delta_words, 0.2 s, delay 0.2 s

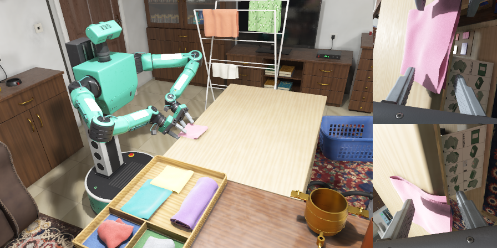R -89 886 1399, 77 63 -9, -58 75 30, 62. L -41 886 1498, 53 50 -69, -47 85 25, 58. Base. Camera 1668, -3 51 86, 100 7 0

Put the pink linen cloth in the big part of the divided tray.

R right 4 up 13 near 3 tipaway 0 close 10 L right 5 up 13 near 3 close 8 B500500500
